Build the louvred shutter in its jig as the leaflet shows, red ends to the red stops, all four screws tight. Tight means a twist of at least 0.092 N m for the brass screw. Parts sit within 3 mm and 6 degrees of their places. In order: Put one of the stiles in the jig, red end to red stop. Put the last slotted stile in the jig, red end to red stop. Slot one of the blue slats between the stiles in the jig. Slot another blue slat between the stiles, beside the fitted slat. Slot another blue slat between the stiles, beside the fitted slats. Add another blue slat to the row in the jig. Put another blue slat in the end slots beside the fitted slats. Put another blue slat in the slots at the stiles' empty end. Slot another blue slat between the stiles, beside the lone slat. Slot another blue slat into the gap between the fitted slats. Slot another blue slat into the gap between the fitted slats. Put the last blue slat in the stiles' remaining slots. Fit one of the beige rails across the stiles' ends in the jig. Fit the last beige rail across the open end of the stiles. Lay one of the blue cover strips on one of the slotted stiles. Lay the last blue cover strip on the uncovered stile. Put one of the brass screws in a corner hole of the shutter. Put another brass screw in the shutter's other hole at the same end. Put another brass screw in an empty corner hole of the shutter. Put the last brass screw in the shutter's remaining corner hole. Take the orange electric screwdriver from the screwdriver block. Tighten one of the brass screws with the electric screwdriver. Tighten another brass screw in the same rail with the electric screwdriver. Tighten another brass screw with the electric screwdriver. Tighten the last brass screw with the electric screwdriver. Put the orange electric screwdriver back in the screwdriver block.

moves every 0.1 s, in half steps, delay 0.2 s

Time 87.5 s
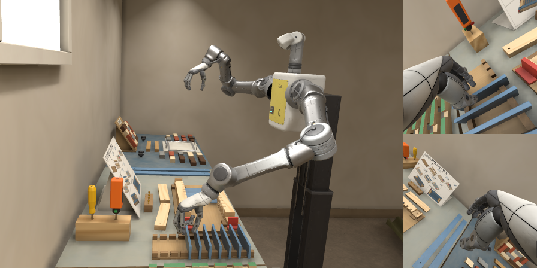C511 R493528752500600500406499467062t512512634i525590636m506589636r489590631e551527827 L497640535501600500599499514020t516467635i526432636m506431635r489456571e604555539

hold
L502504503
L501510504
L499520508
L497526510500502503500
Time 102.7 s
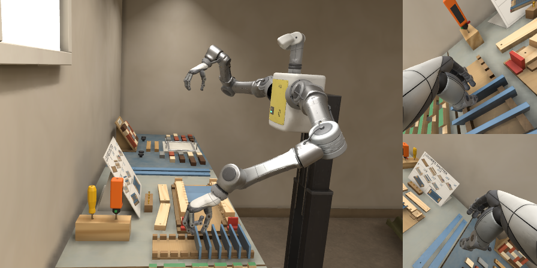C511 R493528752500600500406499467062t512512634i525590636m506589636r489590631e551527827 L505642537500600500599500513020t516468634i526431636m507431635r489457571e610553537

L503522500
L500514500
L500506503
L501500502
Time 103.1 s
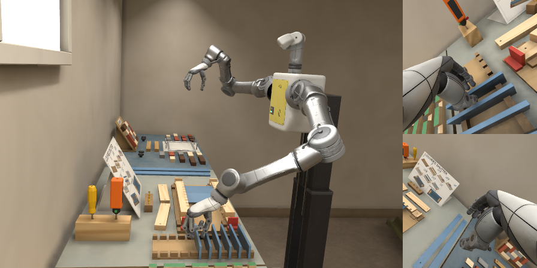C511 R493528752500600500406499467062t512512634i525590636m506589636r489590631e551527827 L505646537500600500599500513020t516468634i526431636m507431635r489457571e610556538

hold
hold
L503496500t500498500i500502500m500502500
L504496502t501495500i500506500m500505500
Lt501495500m500505500
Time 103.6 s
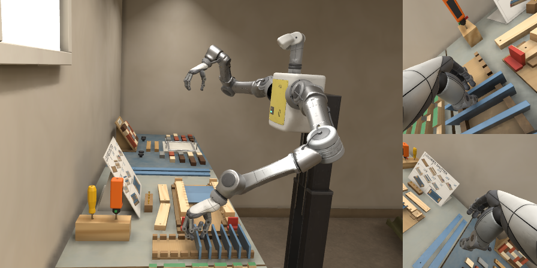C511 R493528752500600500406499467062t512512634i525590636m506589636r489590631e551527827 L505646537500600500599500513020t516467634i526432636m507432635r489457571e610557539

Lt501495500i500506500m500505500
Lt501495500i500506500m500505500
L501496502t501495500i500506500m500505500
L501490502t500500499i500502500m500505500
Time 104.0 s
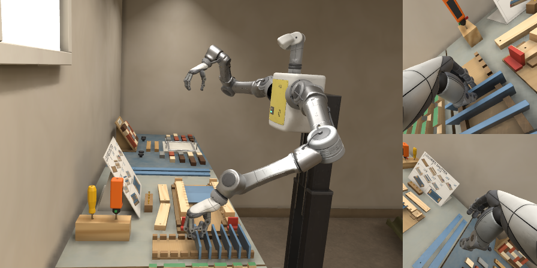C511 R493528752500600500406499467062t512512634i525590636m506589636r489590631e551527827 L506646537500600500599500513007t517461635i526439636m507439635r489457571e610557538

L502480503t501495498i499503498m500501499
L504462505t501489497i499505498m499502498r500500498e499468488
L505446506502502499500t502484495i498506497m499504497r500500497
L503436518500504497500t501486495i498507497m499505497r500500497
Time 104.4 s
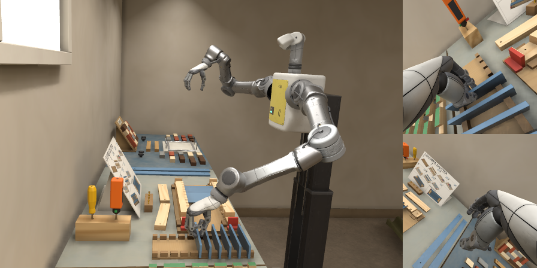C511 R493528752500600500406500467062t512512634i525590636m506589636r489590631e551527827 L506643538500600500599500513005t517461634i526441636m507440635r489457571e610554537

L503434533499508496500t501487496i498508497m500506497r500500497
L503446550500514493500t501487496r500500497
L503458569500520490500t501487496r500500497
L500474588499526486500t501487496r500499497
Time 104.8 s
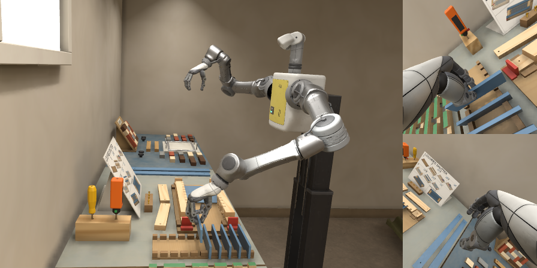C511 R493528752500600500406499467062t512512634i525590636m506589636r489590631e551527827 L506632542502600499600498510004t517460634i526440636m507440635r489457567e611546535

L497482604498530484500t501487496r500499497
L494488613499532483500t501487496r500499497
L495492615499532483500t501487496
L494494613499532483500t501487496r500499498
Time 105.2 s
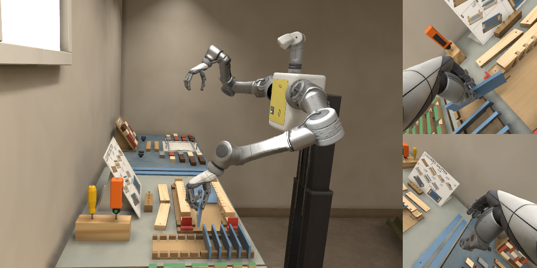C511 R493528752500600500406500467062t512512634i525590636m506589636r489590631e551527827 L506627563513599496599487489004t517460634i526441636m507440635r489455562e603542535

L494494613498532484500t501487496
L494496616498532484500t501487496r500498499
L496498619495532484500t501487496
L496496619493530485500t501487496e412524540
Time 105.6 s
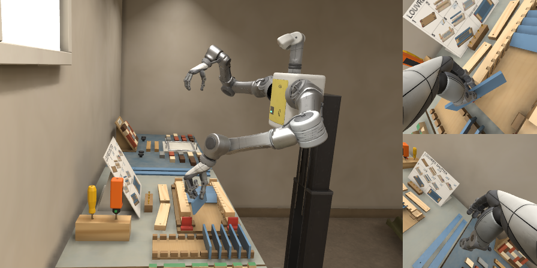C511 R493528752500600500406500467062t512512634i525590636m506589636r489590631e551527827 L505626585522597490591476468004t517460634i526441636m507440635r489454560e590546539

L494492616492530486500t501487496
L496494612492530486500t500487496
L498500612492532486500t500487496
L500502611490532487500t500487496
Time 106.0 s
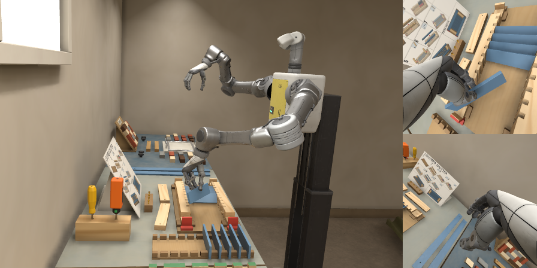C511 R493528752500600500406500467062t512512634i525590636m506589636r489590631e551527827 L504626606528594481581466453004t517460634i526441636m507440635r489453560e577550545

L500502611490530487500t500487496
L500500614490530487500t500487496
L501498616490532487500t500487496
L502498617489532489500t500487496
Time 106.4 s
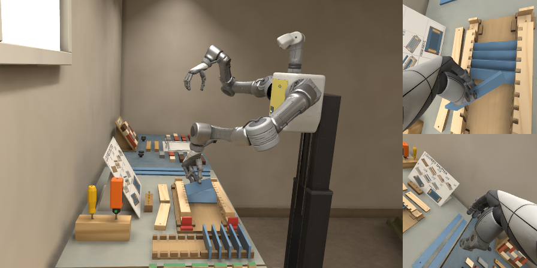C511 R493528752500600500406500467062t512512634i525590636m506589636r489590631e551527827 L503626631532589466563454438004t517460635i526441636m507440635r489453560e555556562

L502498617489532489500t500487496
L501498616488530491500t500487496
L501500613488530491500t500487496e432494618
L501502610488532491500t500487495
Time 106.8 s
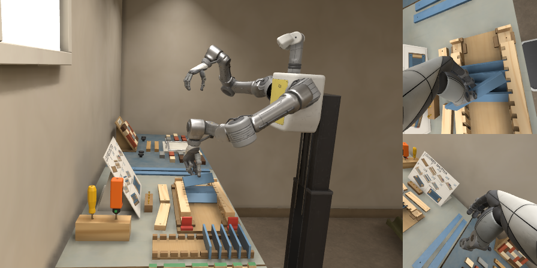C511 R493528752500600500406500467062t512512634i525590636m506589636r489590631e551527828 L503626654530582452544443430004t517460635i526441636m507440635r489453560e539558584

L501502606488532491500t500487495
L502506604488530491500t500487496
L503510599488528491500t500487496
L504514583491524495500t500487496i499507498
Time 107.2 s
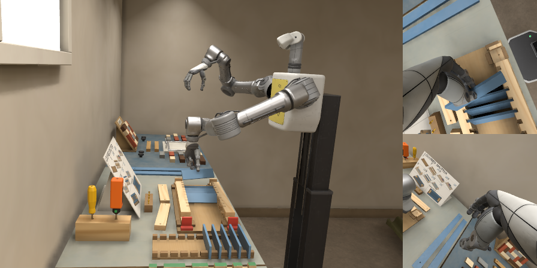C511 R493528752500600500406500467062t512512634i525590636m506589636r489590631e551526827 L502627676523575438523434428004t517460634i526441636m507440635r489453560e528556609

L504516560494520495500t500487496
L506518534496512498500t500487496
L505520514500508500500t500487495
L504518499501504502500t500486495
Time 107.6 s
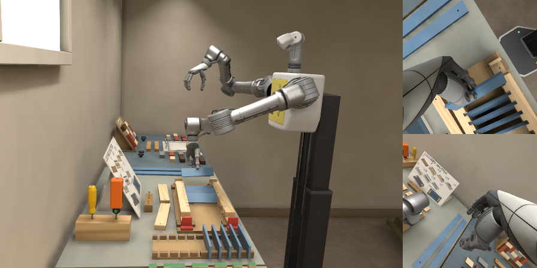C511 R493528753500600499406499467062t512512634i525590636m506589636r489590631e551526827 L502630689517570431510429430004t517460635i526441636m507440635r489453560e526557627

L504512495t500487495
L504504495t500487496
Lt500487496
Lt500487496
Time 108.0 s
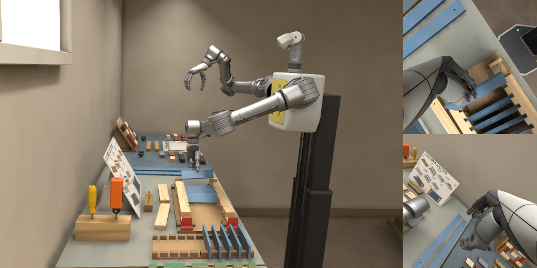C511 R493528752500600499406499467062t512512634i525590636m506589636r489590631e551526827 L502633689516570431509429430004t517460634i526441636m507440635r489453560e527558628

Lt500486495
Lt500486495
Lt500487495
L504498495t500487496
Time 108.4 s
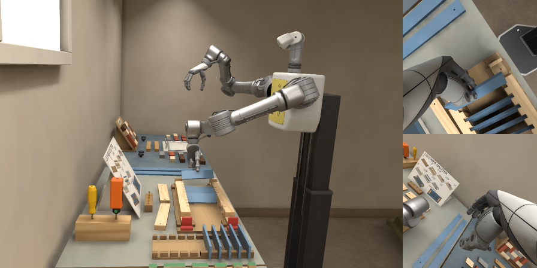C511 R493528752500600499406499467062t512512634i525590636m506589636r489590631e551526827 L503633689516571431510429430003t517460634i526441636m507440635r489453560e527559628

L505498494t500487496
Lt500487496m499505498
Lt500486495
Lt500487495
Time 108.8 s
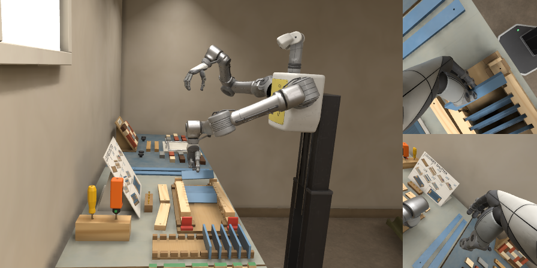C511 R493528752500600499406499467062t512512634i525590636m506589636r489590631e551526827 L503633689516571431510429430004t517460634i526441636m507440635r489453560e527559627

Lt500487495
L500500497t500487496
L501502494501498502500t499487496
L502504493503496500500t499487496
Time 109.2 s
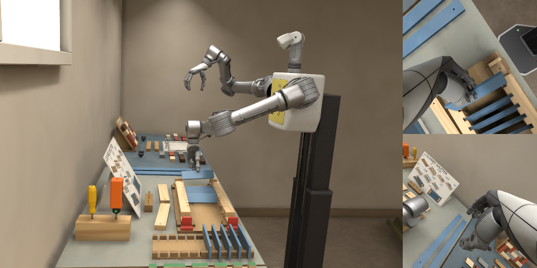C511 R493528752500600499406499467062t512512634i525590636m506589636r489590631e551526827 L503633689516571431510429430004t517460634i526441636m506440635r489453560e527559627

L503508490504496502500t499487496
L501510489t499487496
L500510490501498502500t499487496
L500508493501500502500t499487496i498508497
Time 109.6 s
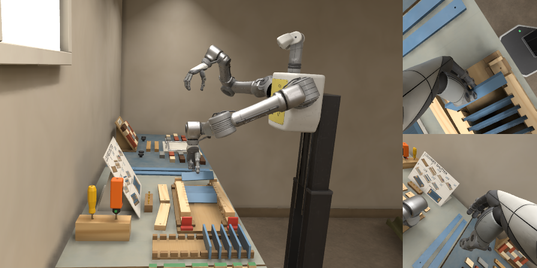C511 R493528752500600499406499467062t512512634i525590636m506589636r489590631e551526827 L503635687517572433512431429004t517460634i526441636m506440635r489453560e528560625

L502508493500502503500t499487496
L505508491499504506500t499487495
L509508488499506506500t499487495
L509508488499506506500t499487495
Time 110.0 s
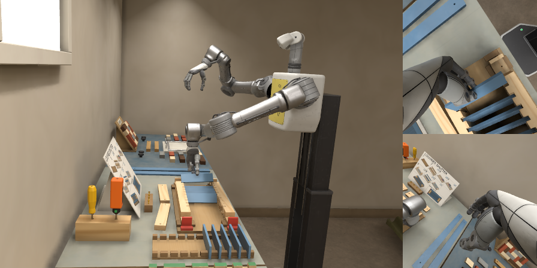C511 R493528752500600499406499467062t512512634i525590636m506589636r489590631e551526827 L502637686515572432512431429004t517460634i526441636m506440635r489453560e528561624

L507504490501504504500t499487496
L504502492500502503500t499487496i498507497
Lt499487496
Lt499486496
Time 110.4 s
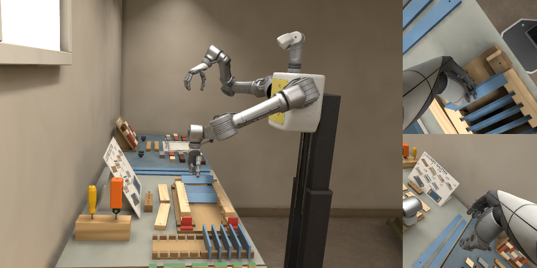C511 R493528752500600499406499467062t512512634i525590636m506589636r489590631e551526827 L503639684511573432512431428004t517460634i526441636m506440635r489453560e529562622

Lt499487496
Lt499487496
L505500496501502502500t499487495
L505504494502502503500t499487495
L506508485502502503500t499487496
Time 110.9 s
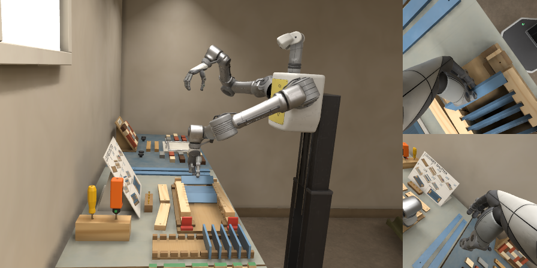C511 R493528752500600499406499467062t512512634i525590636m506589636r489590631e551526827 L503639684510572432512431429004t517460634i526441636m506440635r489453560e529562622

L506514478502502503500t498487496
L506520472t498487496
L508524474t498487496
L507522477t498487496
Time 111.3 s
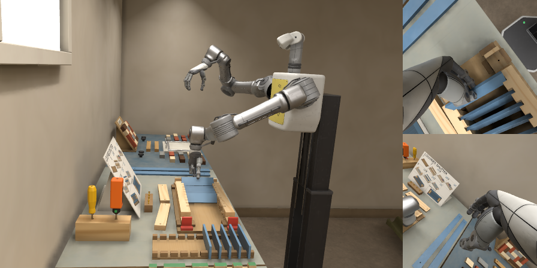C511 R493528752500600499406499467062t512512634i525590636m506589636r489590631e551526827 L503641682508573433513432428004t517460634i526441636m506440635r489453560e530563618

L505516481t498487496
L506510488t498487495
L505504494t498487495
Lt498487496
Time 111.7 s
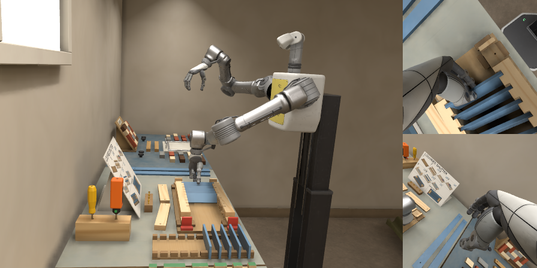C511 R493528752500600499406499467062t512512634i525590636m506589636r489590631e551526827 L504646677508574433513432427004t517460634i526441636m506440635r489453560e532565615

Lt498487496
Lt498487496
Lt499493498i499504499m500503499
Lt500499500i500501500m500501500
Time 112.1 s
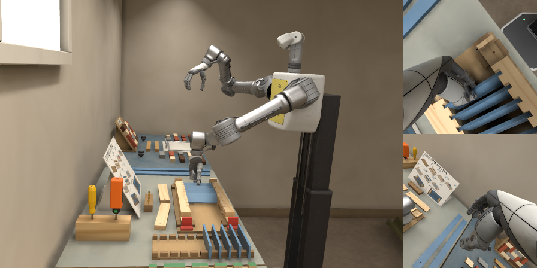C511 R493528752500600499406499467062t512512634i525590636m506589636r489590631e551526827 L505646677508574433513432427004t517460634i526441636m506440635r489453560e532565614

Lt500501500i500499500m500499500
hold
L501494502t500500499i500499499m500499499
L502490506t500501500i500499500m500499500
L500480510503500500500t499504500i500495500m500496500
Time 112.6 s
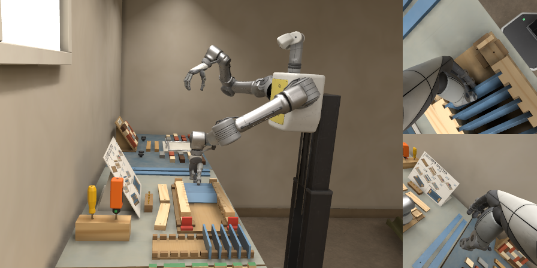C511 R493528752500600499406499467062t512512634i525590636m506589636r489590631e551526827 L505646677508574433513432427007t516462635i526439636m506439636r489453560e532565614

L501472514503498500500t499506500i500492500m500493500r500502505
L500464507503494500500t499504500i500494500r500503507
L501460492504490502500m500497500r500503507
L502462463508484504500r500501505e500482447
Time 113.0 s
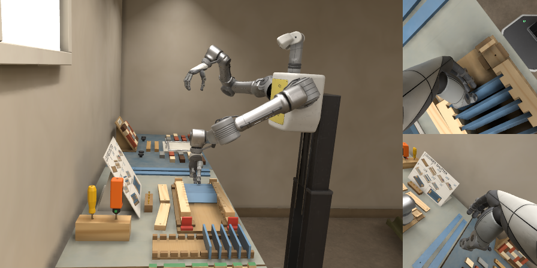C511 R493528752500600499406499467062t512512634i525590636m506589636r489590631e551526827 L504642679508575434513433427018t516467634i526433636m506433635r489455563e531563615

L505472431511476504500r500500504
L505482405512470503500
L506490387515466503500
L507494378516464505500
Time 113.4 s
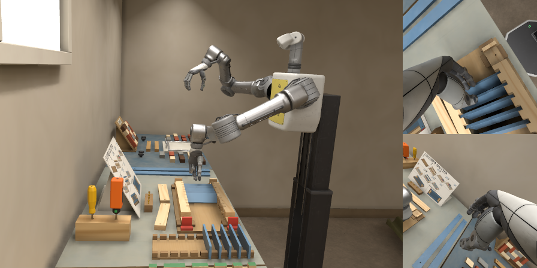C511 R493528752500600499406499467062t512512634i525590636m506589636r489590631e551527827 L505636671514579440525438425020t516467635i526432636m507431635r489456570e533561599

L508496373516464505500
L509496371515464503500
L511496373514466505500
L512496375512466509500
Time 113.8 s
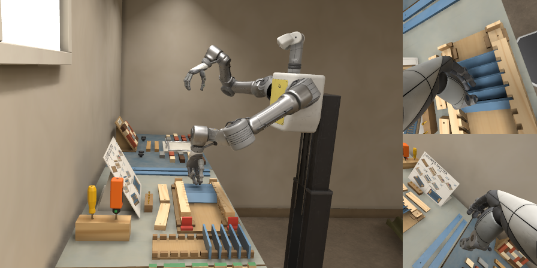C511 R493528752500600499406499467062t512512634i525590636m506589636r489590631e551527828 L506635647524586455545449427020t516467635i526432636m507431635r489456571e548560572

L512494377511464511500e589474409
L511492380511464511500
L509492384511466511500
L508496385510466513500
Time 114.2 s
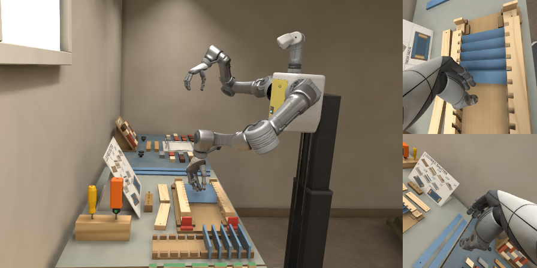C511 R493528752500600499406499467062t512512634i525590636m506589636r489590631e551527828 L508634623528591470565459437020t516467635i526432636m507431635r489456571e566555553

L508500385508464514500
L509502384508464514500
L511502380508464514500
L513500379507464515500
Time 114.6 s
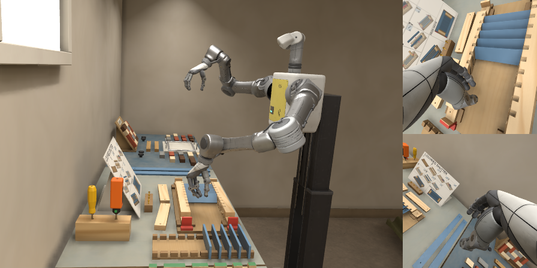C511 R493528752500600499406499467062t512512634i525590636m506589636r489590631e551527828 L509633603526595482581468450020t516467635i526432636m507431635r489456571e580552544

L515498382505466516500
L515496385503466518500
L516500384502466519500
L515502385501464517500e559482488
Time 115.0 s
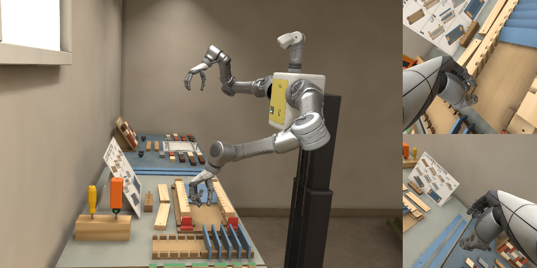C511 R493528752500600499406499467062t512512634i525590636m506589636r489590631e551527828 L511634576518598494594481473020t516467635i526432636m507431635r489456571e601544536

L513502386501464517500e549490492
L509504394502468516500e543502497
L511514406501472514500
L511520426500478510500
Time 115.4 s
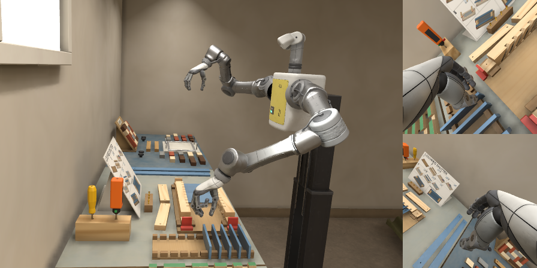C511 R493528752500600499406499467062t512512634i525590636m506589636r489590631e551527827 L513634553507600498600493498020t516467635i526432636m507431635r489456571e612542534

L509524450499484508500
L505520471499490506500
L503518488
L502512496
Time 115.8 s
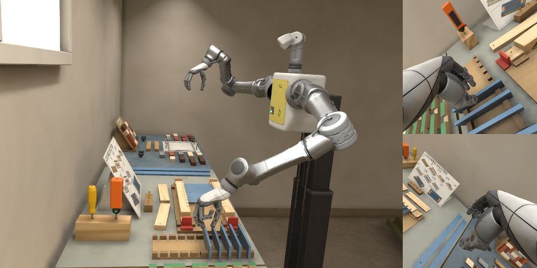C511 R493528752500600499406499467062t512512634i525590636m506589636r489590631e551527827 L515638539501600500599499512020t516467635i526432636m507431635r489456571e617546535

L501506502
hold
hold
hold
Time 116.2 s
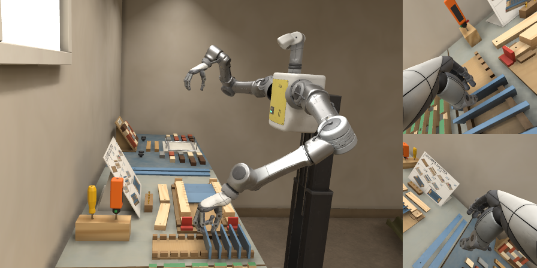C511 R493528752500600499406500467062t512512634i525590636m506589636r489590631e551527827 L514641538500600500599500513020t516467635i526432636m507431635r489456571e617548535

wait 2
L501498504
hold
L501498504
L502498503
hold
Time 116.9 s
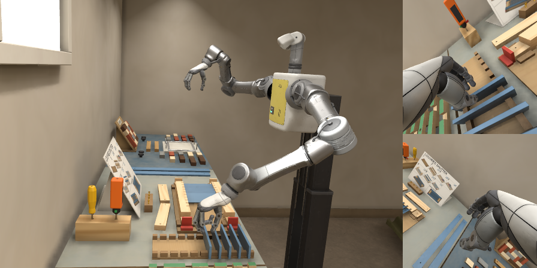C511 R493528752500600500406499467062t512512634i525590636m506589636r489590631e551527827 L514641538500600500599500513020t516467635i526432636m507431635r489456571e617548535

hold
L501502502
L500510500
L500518500
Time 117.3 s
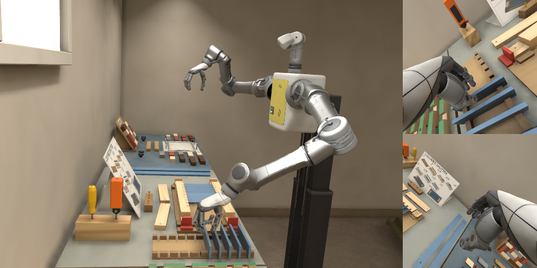C511 R493528752500600500406499467062t512512634i525590636m506589636r489590631e551527827 L514641538500600500599500513020t516467635i526432636m507431635r489456571e617548535

L499524498
L500522500
L500518500
hold
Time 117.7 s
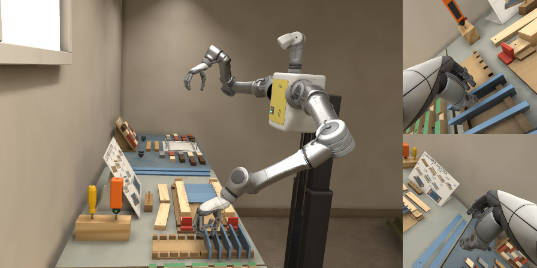C511 R493528752500600500406499467062t512512634i525590636m506589636r489590631e551527827 L514645538500600500599500513020t516467635i526432636m507431635r489456571e616552536

L501502502
hold
hold
L503496500t500498500i500502500m500501500
L503494500t501494500i500506500m500504500
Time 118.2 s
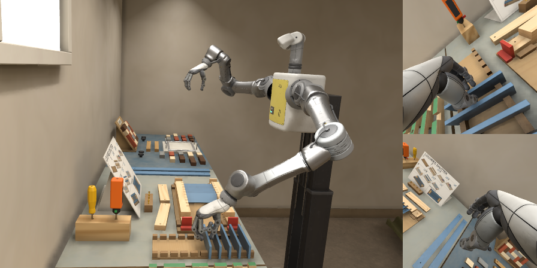C511 R493528752500600500406499467062t512512634i525590636m506589636r489590631e551527827 L514647538500600500599500513020t516467635i526432636m507431635r489456571e616554537

Li500506500m500505500
Lt501494500i500506500m500505500
Lt501495500i500506500m500505500
L501496502t501495500i500507500m500505500
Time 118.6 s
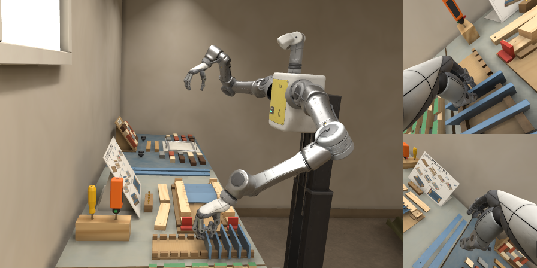C511 R493528752500600500406499467062t512512634i525590636m506589636r489590631e551527827 L514646538500600500599500513010t516462635i526437636m506436635r489456571e616553537

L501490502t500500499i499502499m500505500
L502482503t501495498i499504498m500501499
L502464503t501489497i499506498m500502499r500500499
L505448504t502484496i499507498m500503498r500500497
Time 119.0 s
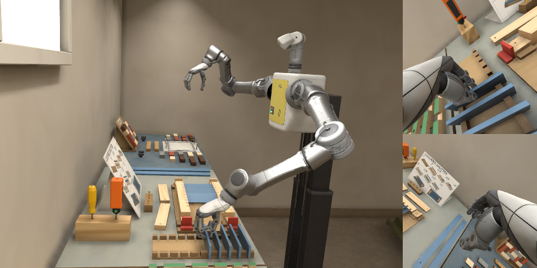C511 R493528752500600500406499467062t512512634i525590636m506589636r489590631e551527827 L514645538500600500599500513006t516462635i526441636m507440636r489456571e616553537

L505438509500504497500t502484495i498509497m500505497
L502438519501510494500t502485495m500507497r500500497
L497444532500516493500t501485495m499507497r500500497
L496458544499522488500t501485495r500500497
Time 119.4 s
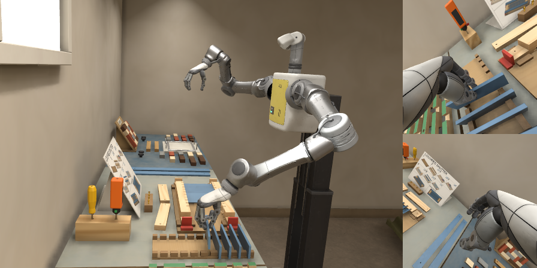C511 R493528752500600500406499467062t512512634i525590636m506589636r489590631e551527827 L514635539501600500599499511003t517459635i527441636m507439635r489456568e617545534

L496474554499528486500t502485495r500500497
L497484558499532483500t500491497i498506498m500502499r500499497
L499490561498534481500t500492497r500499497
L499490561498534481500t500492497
